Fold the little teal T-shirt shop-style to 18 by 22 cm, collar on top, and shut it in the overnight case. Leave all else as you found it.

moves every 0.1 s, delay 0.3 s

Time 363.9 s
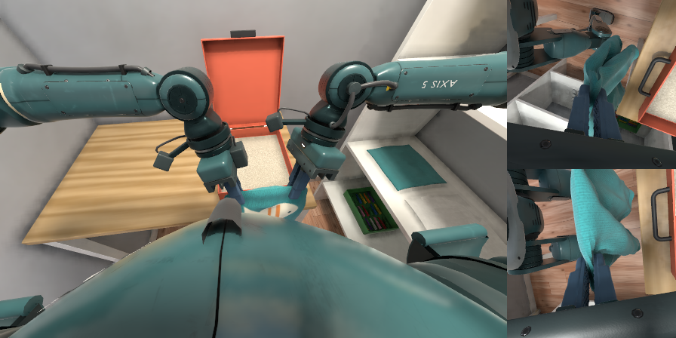C554 R518583294477591466479529593007e605526301 L491582289528593474494529596007e401530294

hold
hold
hold
R499502504e499497501 L499502503
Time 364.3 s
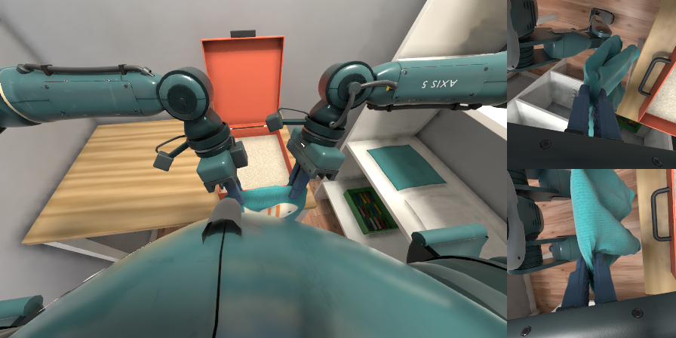C554 R518582294477591466479529593007e605526301 L491582289528593474494529596007e401530294

R499505507 L499505507
R499505510 L498506510
R499505510 L498505510
R499503510 L498504510
R498503510 L498504511
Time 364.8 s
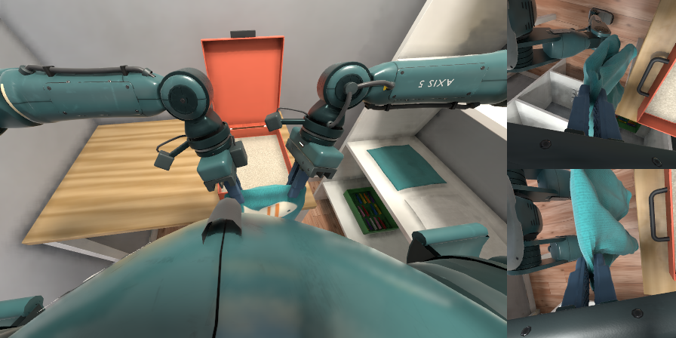C554 R517584296477591466479529593007e604526302 L491583292528593474494529596007e401531294

R498502512 L499503512
R498501513 L499502513
R498500514 L499500514
R498500515 L498500515
